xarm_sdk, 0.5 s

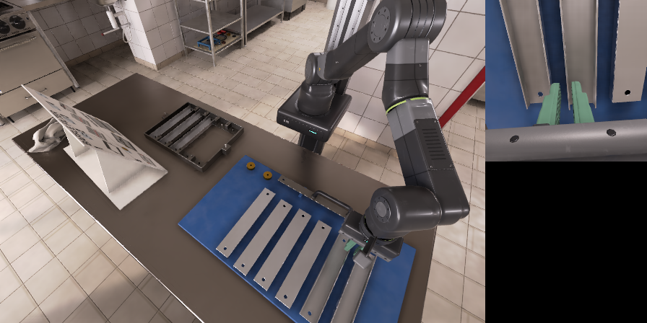R 622 342 928, 0 0 -100, -4 -100 0, 13. Base. Camera 923 223 1510, -51 -37 -78, -57 82 -2
arm.set_servo_cartesian([622.3, 342.1, 928.4, 179.7, -0.2, -2.1])
arm.set_gripper_position(101)
base.move(0.0, 0.0, 0.0)

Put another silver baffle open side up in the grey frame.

arm.set_servo_cartesian([622.1, 339.3, 928.5, 179.9, -0.2, -2.1])
base.move(0.2, 0.1, 0.0)
